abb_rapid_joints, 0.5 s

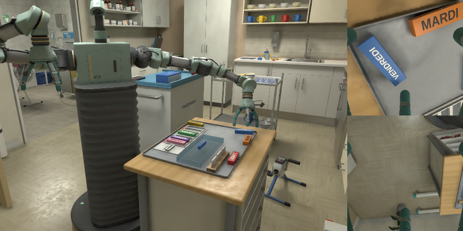R joints 104 53 -71 121 -123 143 107, 374 -253 392, 0 0 -100, 0 100 0, 142, tips 0 -82 147, 71 41 147, -71 41 147. L joints 35 80 -62 36 -72 79 -114, 321 747 72, 30 -19 -93, 78 -51 36, 134, tips 0 75 146, 65 -38 146, -65 -38 147. Torso joints 370. Base. Camera 1453 -160 584, -88 35 -31, 37 93 0
T_ROB_R: MoveAbsJ [103.7,53.3,-71.0,121.2,-122.5,143.1,107.3], vmax, fine, tool0;
T_ROB_R: g_MoveTo 142.1;
T_ROB_R: Set_thumb [0.0,-81.8,146.7];
T_ROB_R: Set_index [70.7,40.8,146.7];
T_ROB_R: Set_middle [-70.7,40.8,146.7];
T_ROB_L: MoveAbsJ [34.5,80.4,-61.6,35.9,-72.1,79.0,-114.2], vmax, fine, tool0;
T_ROB_L: g_MoveTo 133.8;
T_ROB_L: Set_thumb [0.0,74.9,146.4];
T_ROB_L: Set_index [64.9,-37.7,146.5];
T_ROB_L: Set_middle [-64.6,-37.5,147.0];
Set_torso [369.9];
Set_base [0.0,0.0,0.0];

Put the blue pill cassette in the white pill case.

T_ROB_L: MoveAbsJ [30.3,78.1,-61.1,35.0,-67.7,75.0,-114.5], vmax, fine, tool0;
T_ROB_L: g_MoveTo 123.3;
T_ROB_L: Set_thumb [0.0,68.9,146.4];
T_ROB_L: Set_index [59.9,-34.7,146.4];
T_ROB_L: Set_middle [-61.0,-35.2,146.0];
